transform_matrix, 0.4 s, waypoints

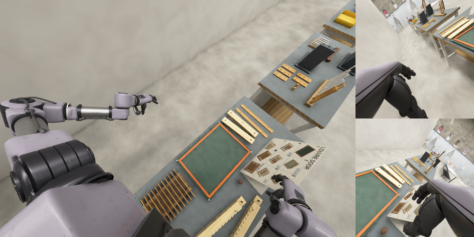R 450 -330 325, 0 0 -100, 100 -1 0, 58, tips 15 10 124, 24 84 125, 5 83 125, -14 84 122, -36 84 110. L 361 437 260, 0 0 -100, -100 0 0, 96, tips 15 12 123, 26 -105 124, 5 -106 125, -16 -106 122, -40 -102 103. Base. Camera 204 40 954, 30 27 -92, 67 -74 0
right matrix: 0.005 1.000 0.003 0.450 1.000 -0.005 0.002 -0.330 0.002 0.003 -1.000 0.325; gripper: 0.058; thumb: 0.015 0.010 0.124; index: 0.024 0.084 0.125; middle: 0.005 0.083 0.125; ring: -0.014 0.084 0.122; little: -0.036 0.084 0.110
left matrix: 0.000 -1.000 0.000 0.361 -1.000 0.000 0.000 0.437 0.000 0.000 -1.000 0.260; gripper: 0.096; thumb: 0.015 0.012 0.123; index: 0.026 -0.105 0.124; middle: 0.005 -0.106 0.125; ring: -0.016 -0.106 0.122; little: -0.040 -0.102 0.103
base: 0.000 0.000 0.000

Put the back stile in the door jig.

right matrix: -0.395 0.919 0.001 0.392 0.919 0.395 0.004 -0.370 0.004 0.002 -1.000 0.263; middle: 0.005 0.082 0.125; ring: -0.014 0.083 0.122; little: -0.035 0.084 0.110
base: 0.000 0.000 0.001
